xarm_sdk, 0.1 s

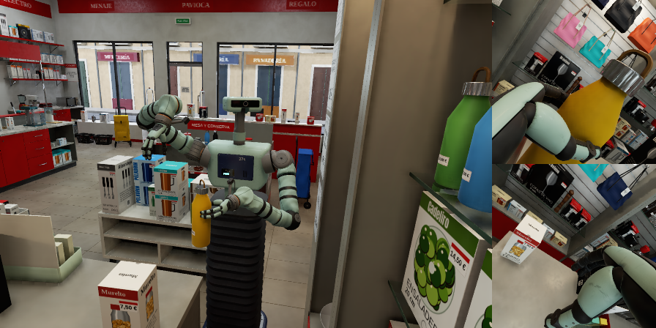R 488 -210 516, 0 0 -100, 96 -29 0, 68, tips 13 -1 105, 18 79 105, 3 81 105. L 520 -23 331, 39 -92 -7, -92 -39 0, 58, tips 14 -4 105, 18 -75 105, 4 -75 105. Camera 1452 300 788, -95 -17 -27, -18 98 3
right.set_servo_cartesian([488.4, -210.3, 516.2, -180.0, 0.3, 72.9])
right.set_gripper_position(717)
right.move_thumb(13.0, -0.8, 104.6)
right.move_index(17.7, 79.1, 105.5)
right.move_middle(3.5, 80.6, 105.2)
left.set_servo_cartesian([520.2, -22.5, 331.3, -176.6, -86.1, -70.2])
left.set_gripper_position(612)
left.move_thumb(14.4, -4.5, 104.6)
left.move_index(18.2, -74.9, 105.4)
left.move_middle(3.5, -75.3, 105.0)

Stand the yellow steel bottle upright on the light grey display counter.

right.set_servo_cartesian([499.5, -199.3, 477.8, -180.1, -0.2, 66.9])
right.set_gripper_position(723)
right.move_thumb(12.9, -1.8, 104.4)
right.move_index(17.7, 78.7, 105.9)
right.move_middle(3.4, 81.1, 105.2)
left.set_servo_cartesian([529.6, -53.6, 290.8, -174.6, -85.6, -81.6])
left.set_gripper_position(453)
left.move_thumb(18.1, -44.5, 94.7)
left.move_index(17.5, -48.2, 101.4)
left.move_middle(3.3, -59.9, 102.4)
